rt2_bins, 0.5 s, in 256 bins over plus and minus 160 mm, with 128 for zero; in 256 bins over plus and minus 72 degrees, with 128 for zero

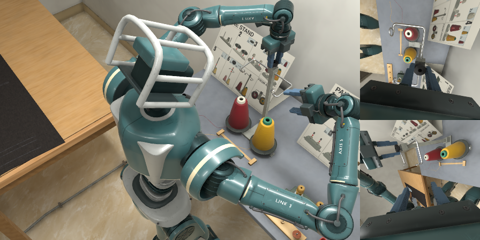R 411 -180 423, 0 82 -57, 0 -57 -82, 55. L 536 0 393, 0 -1 -100, 99 -11 0, 28. Base. Camera -283 -577 1271, 35 52 -78, 79 -61 -6

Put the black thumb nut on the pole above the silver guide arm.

0 128 128 128 128 128 128 127 128 128 126 128 128 117 218 128 128 128
